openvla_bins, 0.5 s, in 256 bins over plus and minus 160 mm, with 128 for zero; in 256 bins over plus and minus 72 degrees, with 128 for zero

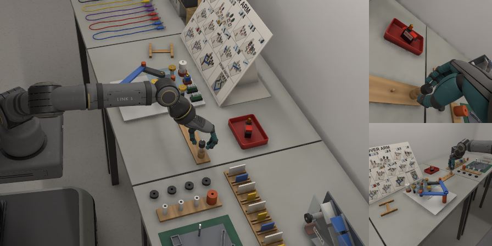R 51 58 1459, -4 70 71, 98 16 -10, 28, tips 13 19 104, 18 59 105, 3 59 106. Camera 1134, 4 -71 -71

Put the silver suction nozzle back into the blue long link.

128 128 128 128 128 128 38 127 133 128 128 121 128 128 120 128
